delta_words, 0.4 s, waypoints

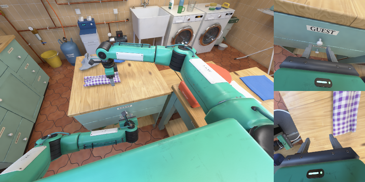R -160 497 486, 0 100 0, -21 0 98, 70. L -74 699 324, -22 62 76, 96 1 27, 50. Base. Camera 1429, 0 78 62, 100 0 0

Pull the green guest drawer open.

R right 0 L left 13 down 38 away 40 B500500500
